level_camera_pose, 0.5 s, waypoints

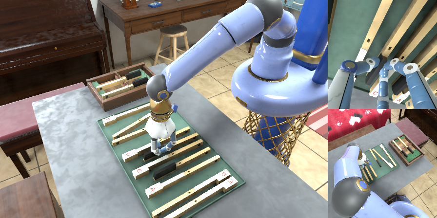R -12 636 537, 0 100 0, 51 0 -86, 4, tips 0 -14 145, 5 7 143, -5 6 144. Base. Camera 675, 0 65 76, 100 0 0
R497659384500600500551500414004t500500500i500500500m500500500 B500500500

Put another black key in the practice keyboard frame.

R497635384506600503551500414035t500530479i470479469m532478466
